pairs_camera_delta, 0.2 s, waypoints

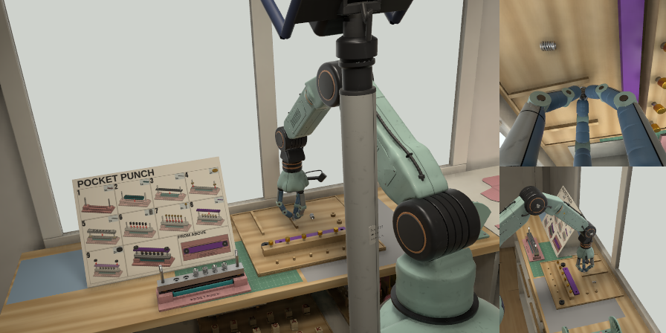R 139 146 1522, 7 92 38, -48 37 -80, 9, tips 0 -11 146, 11 6 146, -12 7 146. Base. Camera 787, -7 -92 -38

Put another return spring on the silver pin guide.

position x=-35 y=+2 z=-36 rotation rx=+0.0 ry=+0.5 rz=+0.2 grip=-9 thumb thumb_x=+0 thumb_y=+5 thumb_z=-3 index index_x=-7 index_y=-4 index_z=-4 middle middle_x=+7 middle_y=-4 middle_z=-3 | base forward=+0 left=+0 turn_left=+0.0
